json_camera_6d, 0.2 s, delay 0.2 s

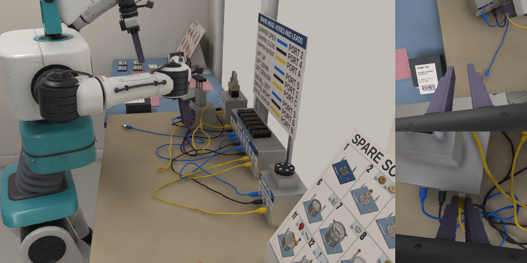R -44 -35 1481, 10 81 58, 44 49 -75, 12. L -222 -287 1515, 18 87 45, 17 42 -89, 23. Base. Camera 1497, 1 -90 -43
{"right": {"position": [-0.044, -0.035, 1.481], "rotation": [0.893, -0.328, 0.306, 0.439, 0.490, -0.753], "gripper": 0.012}, "left": {"position": [-0.222, -0.287, 1.515], "rotation": [0.968, -0.240, 0.074, 0.173, 0.424, -0.889], "gripper": 0.023}, "base": [0.000, 0.000, 0.000]}

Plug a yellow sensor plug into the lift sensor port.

{"right": {"position": [-0.029, -0.036, 1.487], "rotation": [0.890, -0.355, 0.288, 0.439, 0.489, -0.754], "gripper": 0.000}, "left": {"position": [-0.222, -0.287, 1.516], "rotation": [0.968, -0.239, 0.074, 0.173, 0.424, -0.889], "gripper": 0.023}, "base": [0.000, 0.000, 0.000]}
